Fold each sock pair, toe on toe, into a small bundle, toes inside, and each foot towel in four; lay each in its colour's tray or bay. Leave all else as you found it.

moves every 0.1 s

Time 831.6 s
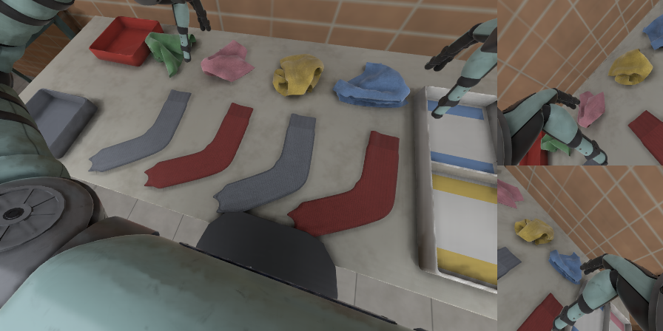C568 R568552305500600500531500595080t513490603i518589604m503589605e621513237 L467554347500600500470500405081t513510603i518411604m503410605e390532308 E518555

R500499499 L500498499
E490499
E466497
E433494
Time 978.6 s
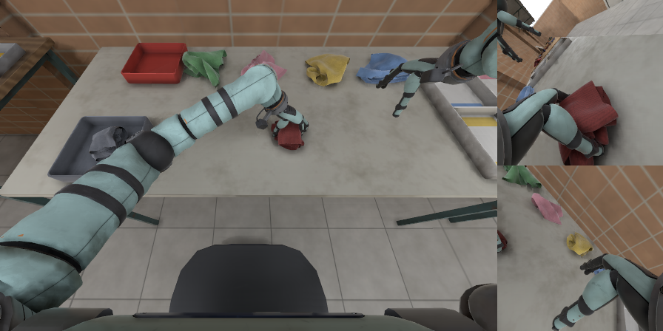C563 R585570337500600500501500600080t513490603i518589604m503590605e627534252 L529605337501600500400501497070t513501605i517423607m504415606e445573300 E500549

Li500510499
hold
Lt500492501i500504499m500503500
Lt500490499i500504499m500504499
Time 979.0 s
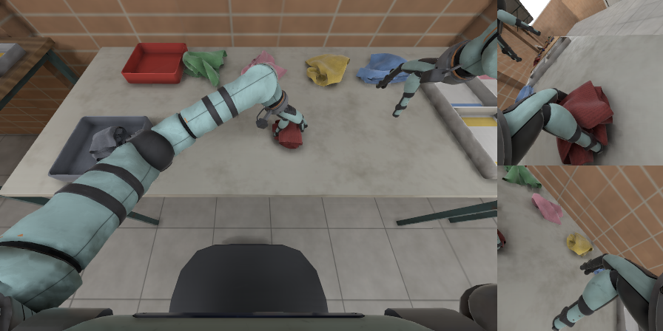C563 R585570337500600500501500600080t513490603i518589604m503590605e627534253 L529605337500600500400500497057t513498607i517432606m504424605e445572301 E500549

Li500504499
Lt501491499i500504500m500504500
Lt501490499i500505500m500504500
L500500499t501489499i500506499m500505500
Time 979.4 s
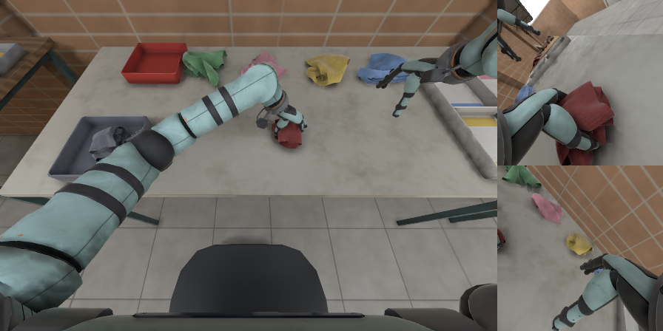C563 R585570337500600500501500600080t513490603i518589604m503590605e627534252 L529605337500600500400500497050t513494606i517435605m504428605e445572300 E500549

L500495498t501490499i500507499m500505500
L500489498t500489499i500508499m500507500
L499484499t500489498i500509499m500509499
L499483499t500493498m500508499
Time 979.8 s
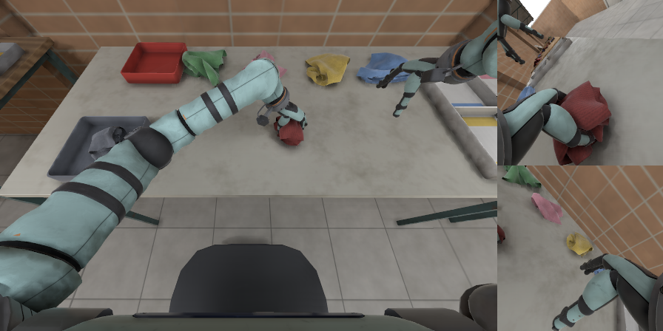C563 R585570337500600500501500600080t513490603i518589604m503590605e627533252 L529601337500600500400500497030t513482604i517443604m504436605e445570301 E500549

L499483499t500496499i500505500m500506500
L499485499t499500500
L499490499t500501500i500502500
Lt500501500m500502500
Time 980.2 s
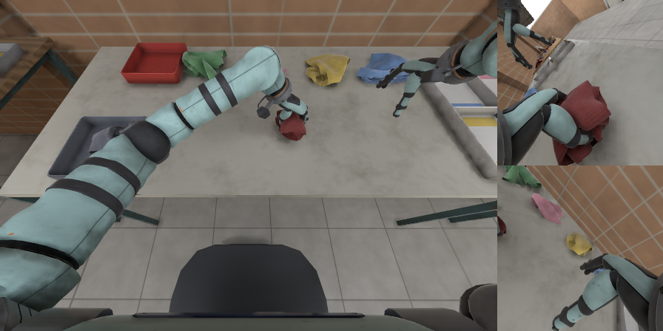C563 R585570337500600500501500600080t513490603i518589604m503590605e627534252 L529596337500600500400500497025t513481604i517446605m504441605e445567302 E500549

Li500501500
Lt500500501
L498497499
L488489499500496500500t500500501
L477479500500492500500t500499500
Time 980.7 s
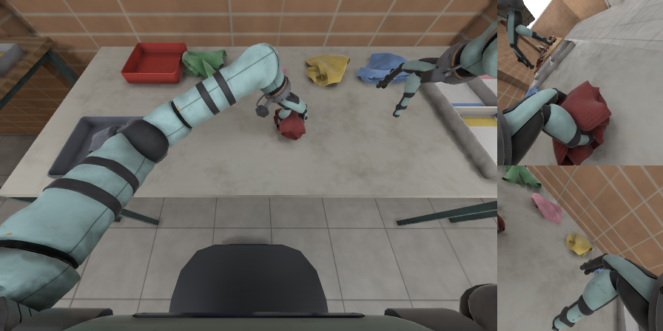C563 R585570337500600500501500600080t513490603i518589604m503590605e627533252 L527594337500600500400500494027t513483605i517446605m504442605e442567302 E500549

L472476502500491500500m500501500
L471476503500490500500
L472475502500490500500
L472475502499490500500
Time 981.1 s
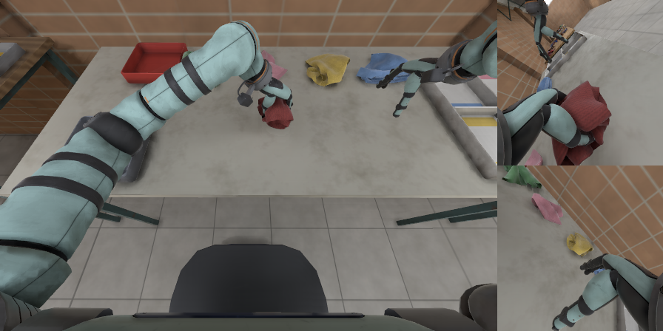C563 R585570337500600500501500600080t513490603i518589604m503590605e627533252 L515584338500600500402501479026t513483605i517446605m504443605e430562304 E500549

L471476502499490500500
L471477502500491500500e479491498
L481485501500494500500
L493495500
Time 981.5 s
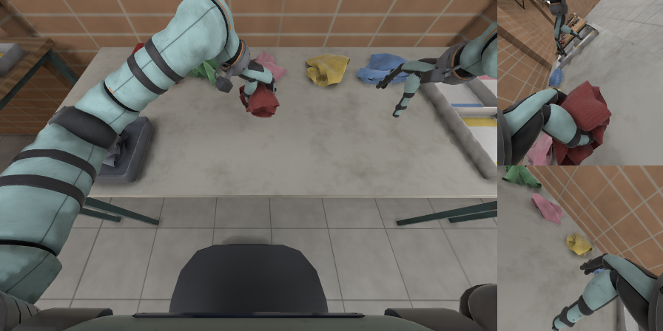C563 R585570337500600500501500600080t513490603i518589604m503590605e628534252 L504576340501600500406501467026t513483605i517446605m504443605e421559303 E500549

hold
hold
hold
B505505500
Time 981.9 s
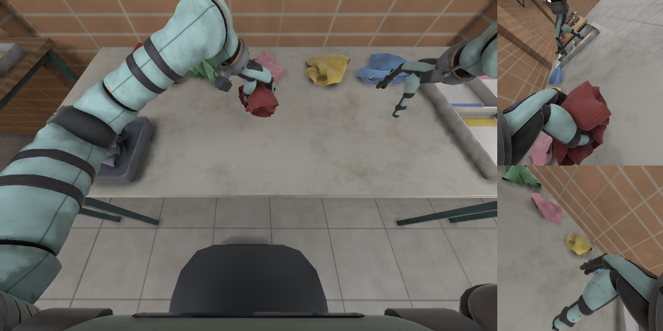C563 R585570337500600500501500600080t513490603i518589604m503590605e627534252 L504576340500600500406500467026t513483605i517446605m504443605e421558303 E500549

B513513500
L496500501 B523521500
B531529501
B538535501
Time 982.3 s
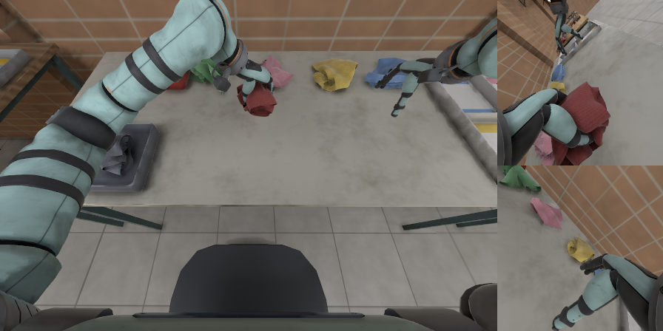C563 R585570338500600500501500600080t513490603i518589604m503590605e626535254 L503576341500600500406500467026t513483605i517446605m504443605e420559304 E500549

B542539501
B543540501
B542540501
B539537501
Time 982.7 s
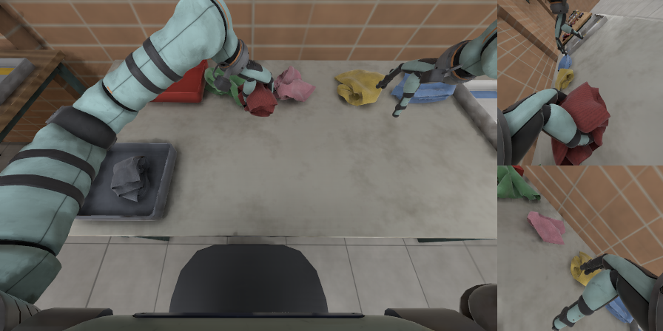C563 R585570337500600500501500600080t513490603i518589604m503590605e628534252 L504576340501600500406500467026t513483605i517446605m504443605e421558303 E500549

B534531500
B526524500
B517515500
B507506500
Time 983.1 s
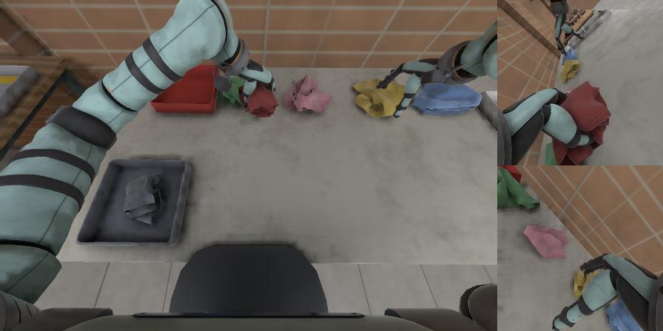C563 R586570336500600500501500600080t513490603i518589604m503590605e629533250 L505576339501600499406501467026t513483605i517446605m504443605e422558302 E500549

hold
hold
hold
hold
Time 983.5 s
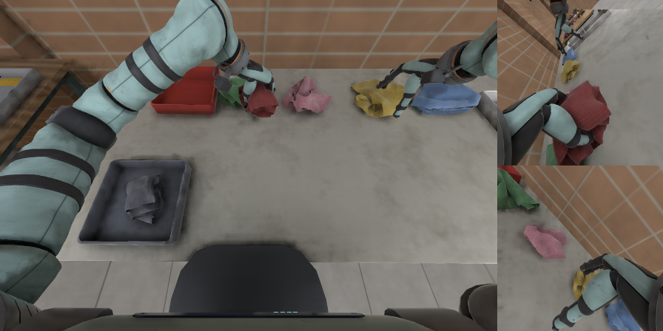C563 R585570337500600500501500600080t513490603i518589604m503590605e627534253 L504575340500600500406500467026t513483605i517446605m504443605e421558304 E500549

hold
hold
hold
hold
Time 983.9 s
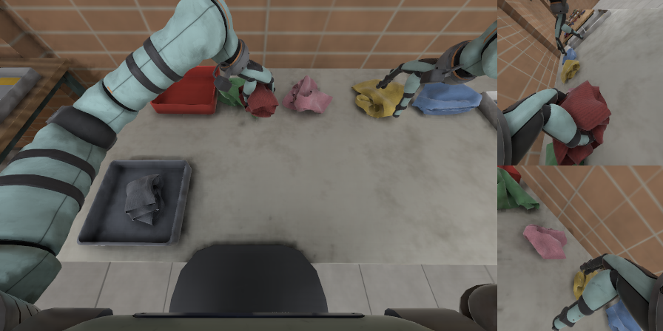C563 R585570337500600500501500600080t513490603i518589604m503590605e628534252 L504576340501600500406500467026t513483605i517446605m504443605e421558303 E500549

hold
hold
hold
hold
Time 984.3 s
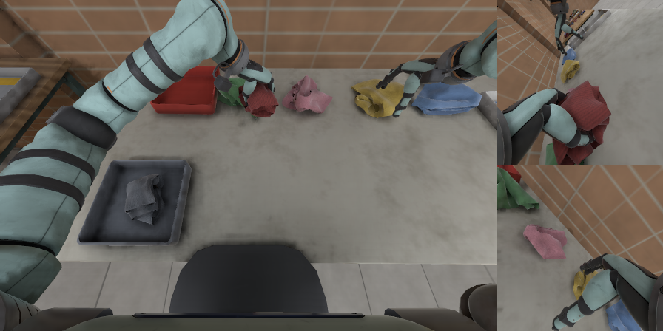C563 R585570337500600500501500600080t513490603i518589604m503590605e627534252 L504576340500600500406500467026t513483605i517446605m504443605e421558303 E500549

hold
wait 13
L485499508500496500500
L472499518500491500500
L467499522500490500500
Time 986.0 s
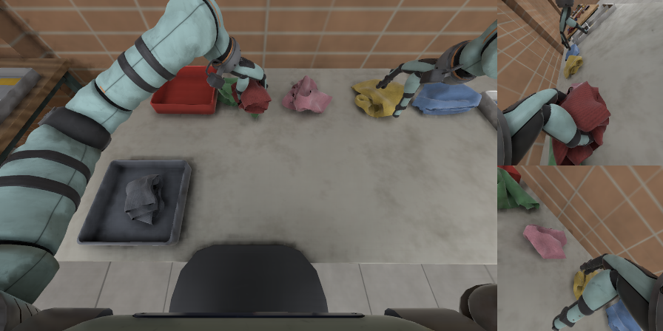C563 R585570337500600500501500600080t513490603i518589604m503590605e627534252 L498576344501600500408500461026t513483605i517446605m504443605e417558302 E500549

L468500523500490500500
L470499522500490500500
L470499522501490500500
L468500521501490501500
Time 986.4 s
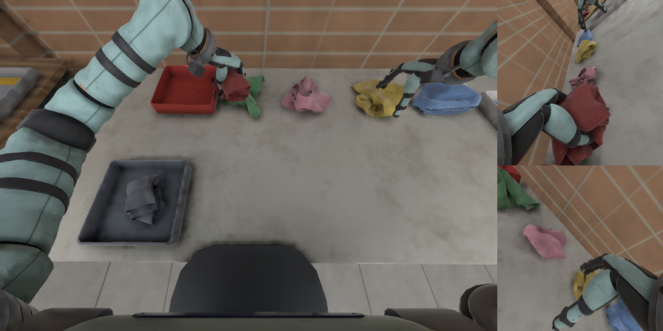C563 R585570337500600500501500600080t513490603i518589604m503590605e628534252 L485576355501600500415501447026t513483605i517446605m504443605e411557300 E500549

L466500520500490501500
L467499519500490500500
L469498519501490500500
L469499520501490500500
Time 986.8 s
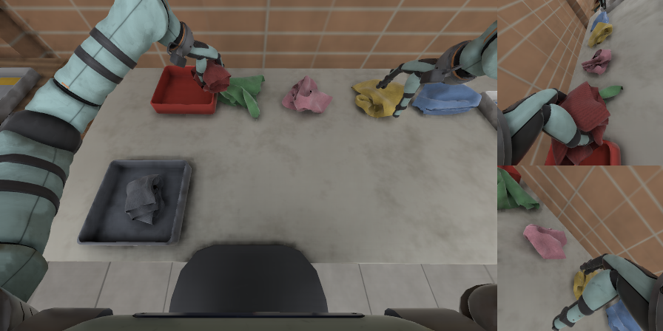C563 R585570337500600500501500600080t513490603i518589604m503590605e628534252 L471577364501600500424500435026t513483605i517446605m504443605e406556299 E500549

L469500521500490500500
L470499521500490501500
L470499521501490501500
L468499520501489500500
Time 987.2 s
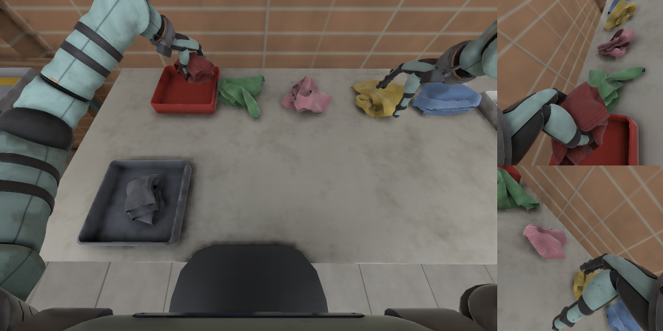C563 R585570337500600500501500600080t513490603i518589604m503590605e628534252 L459577373500600499434500425026t513483605i517446605m504443605e405555298 E500549

L468499520501489500500
L468499521501490501500
L470502520500491501500
L482515513500494500500
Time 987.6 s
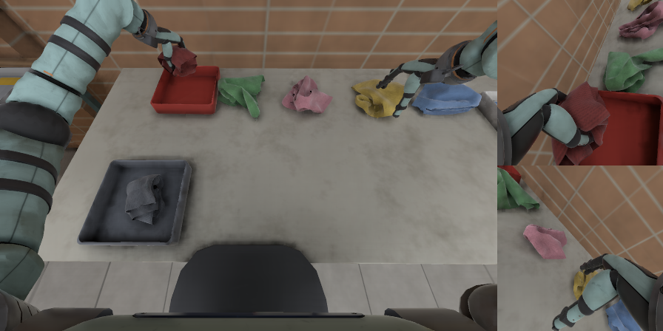C563 R585570337500600500501500600080t513490603i518589604m503590605e628534252 L444578384500600499448499415026t513483605i517446605m504443605e406552299 E500549

L494529506
L498536502
L498535501501500501500
L499525500
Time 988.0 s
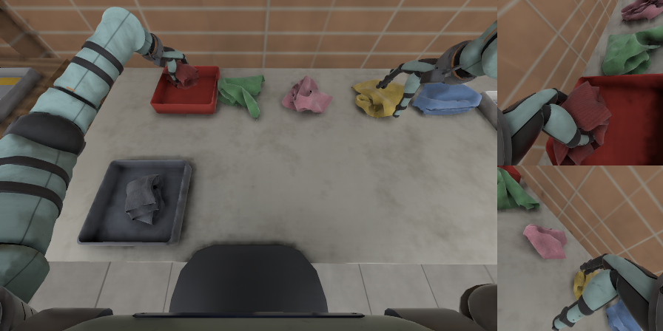C563 R585570337500600500501500600080t513490603i518589604m503590605e628534252 L442593386500600500449500414026t513483605i517447605m504443605e407559298 E500549

L501515498
L501511498
L501509498
L501509498
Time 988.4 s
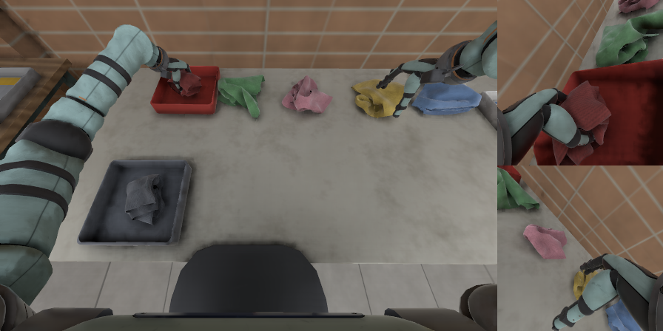C563 R585570337500600500501500600080t513490603i518589604m503590605e628534252 L442599386500600500449500414026t513483605i517447605m504443605e408562298 E500549

L501509498
L500505498
hold
hold
hold
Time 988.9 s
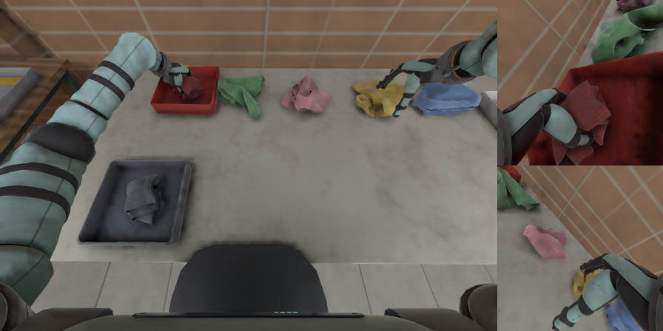C563 R585570337500600500501500600080t513490603i518589604m503590605e628534252 L442602386500600500449500414026t513483605i517447605m504443605e408564297 E500549

hold
L500498499
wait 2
L500498498
Lt500500499i501499501m500499501
L500499498t500504500i501492501m500494501
Lt500507500i500486500m500489500
Lt500507500i500486499m500489499
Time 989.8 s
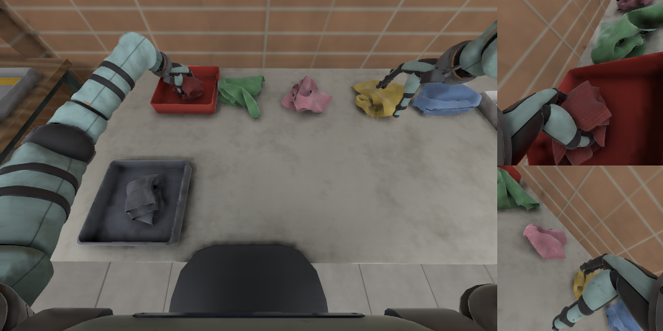C563 R585570337500600500501500600080t513490603i518589604m503590605e628534252 L443602386500600500449500414032t513485604i518442606m504439606e408564297 E500549

Lt500506500
Lt500503500
hold
Lt500499500
L499499499t500504500i500495500m500495500
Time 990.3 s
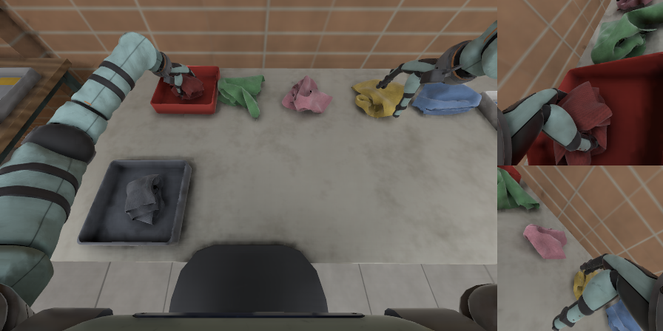C563 R585570337500600500501500600080t513490603i518589604m503590605e628534252 L443602386500600500449500414049t512492604i518430605m504430605e408564297 E500549

L499500499
hold
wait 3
Lt500505500i500495500m500495500
hold
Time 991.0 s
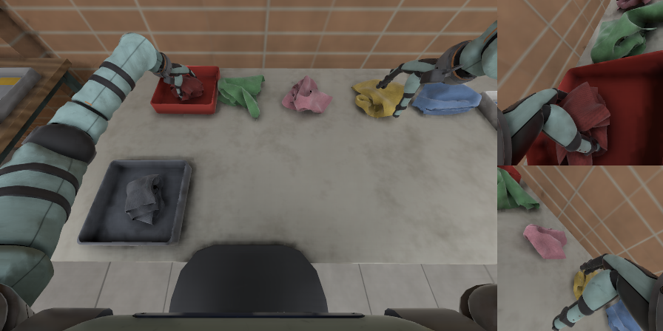C563 R585570337500600500501500600080t513490603i518589604m503590605e628534252 L443603386500600500449500414060t512497605i518424605m504424605e408564297 E500549

L500499498
hold
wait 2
Lt501506500i500495500m500495500
L499499499
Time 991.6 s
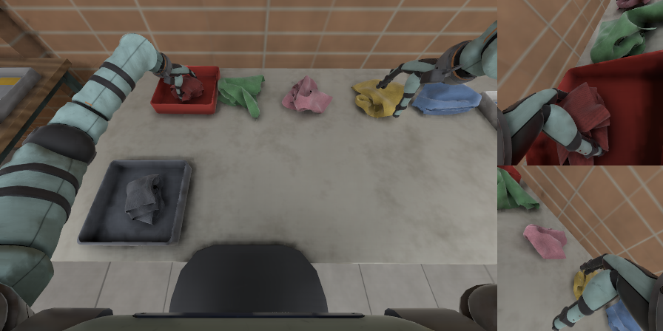C563 R585570337500600500501500600080t513490603i518589604m503590605e628534252 L443603386500600500449500414070t512502605i518419605m504420605e408564297 E500549

hold
Lt500500499
Lt500504499i500496500m500495501
Lt500506498i500494499m500493500
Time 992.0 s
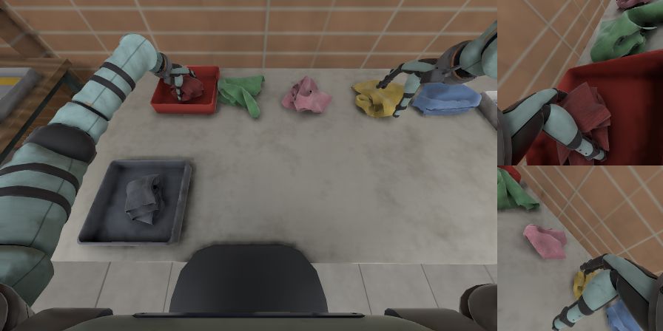C563 R585570337500600500501500600080t513490603i518589604m503590605e628534252 L443603386500600500449500414081t513508604i518413605m504413605e408564297 E500549

hold
hold
hold
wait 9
Lt500506497i500493496m500494496
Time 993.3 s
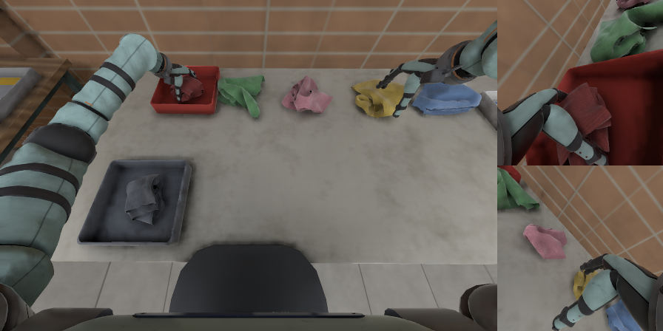C563 R585570337500600500501500600080t513490603i518589604m503590605e628534252 L443603386500600500449500414081t513512602i518410604m504409605e408564297 E500549

Lt500507496i500492495m500493496
Li500492496
Li500494496
Li500496497
Lt500499500i500498498m500501500
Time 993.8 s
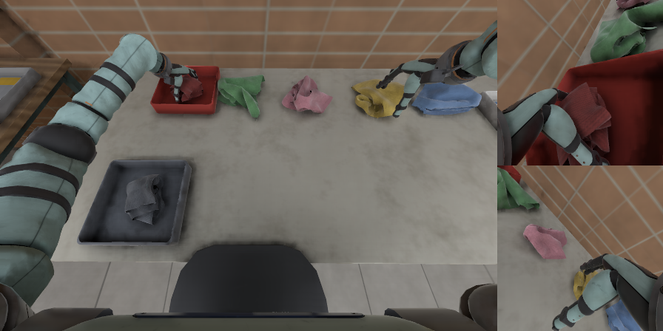C563 R585570337500600500501500600080t513490603i518589604m503590605e628534252 L443603386500600500449500414081t513519599i518404601m504402601e408564297 E500549

Lt500504497i500494495m500495496
Lt497506497i500491494m500493495
Lt497506497
Lt500504497i500493494
